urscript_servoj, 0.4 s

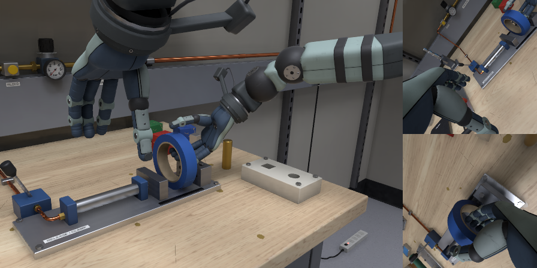R joints 100 27 64 57 25 -34 70, 703 -93 111, 36 93 -9, 16 -16 -97, 47, tips 12 10 105, 18 69 105, 3 70 105, -10 70 102. L joints 144 33 62 115 68 -5 -10, 493 143 212, 0 0 -100, -100 0 0, 81, tips 13 10 103, 18 -89 104, 3 -89 105, -11 -90 102. Torso joints 730. Camera 173 317 328, 71 -64 -29, -66 -75 3
servoj([1.7527, 0.4682, 1.1195, 0.9894, 0.4303, -0.5983, 1.2160]) # right
rq_move(106) # right
set_thumb([0.012, 0.010, 0.105]) # right
set_index([0.018, 0.069, 0.105]) # right
set_middle([0.003, 0.070, 0.105]) # right
set_ring([-0.010, 0.070, 0.102]) # right
servoj([2.5059, 0.5684, 1.0886, 2.0042, 1.1786, -0.0872, -0.1766]) # left
rq_move(0) # left
set_thumb([0.013, 0.010, 0.103]) # left
set_index([0.018, -0.089, 0.104]) # left
set_middle([0.003, -0.089, 0.105]) # left
set_ring([-0.011, -0.090, 0.102]) # left
set_torso([0.730])

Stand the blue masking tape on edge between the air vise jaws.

servoj([1.7739, 0.5154, 1.1027, 0.9953, 0.4352, -0.6385, 1.1932]) # right
rq_move(105) # right
set_thumb([0.012, 0.009, 0.105]) # right
